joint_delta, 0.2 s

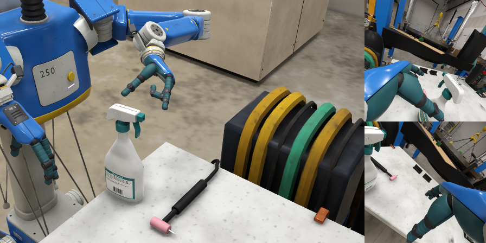R joints 32 93 2 115 -92 87 -146, 491 -367 231, 0 0 -100, 100 0 0, 96, tips 15 -12 123, 21 106 124, 4 106 125. L joints 70 61 -50 132 44 -52 132, 515 -43 242, 13 -90 -41, -99 -14 -1, 72, tips 15 12 123, 16 -105 124, 6 -44 74. Torso joints 547. Camera 1142 -780 849, -47 67 -57, 80 60 5

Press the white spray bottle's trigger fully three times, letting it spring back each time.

R498500502500500500500500 L434442513505376505575501t500500500i500500500m500500500
